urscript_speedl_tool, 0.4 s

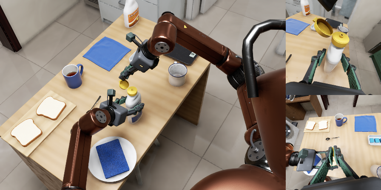R -106 869 745, -55 82 16, 29 1 96, 6. L -82 1014 713, 45 58 68, 83 0 -55, 60. Camera 1135, -3 80 60, 100 4 0

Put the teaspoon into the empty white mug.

speedl(in_tool([0.106, 0.086, 0.075, -0.12, -0.23, 0.61]), a=5) # right
rq_move(240) # right
speedl(in_tool([0.001, 0.000, -0.033, -0.01, 0.01, -0.01]), a=5) # left
rq_move(91) # left
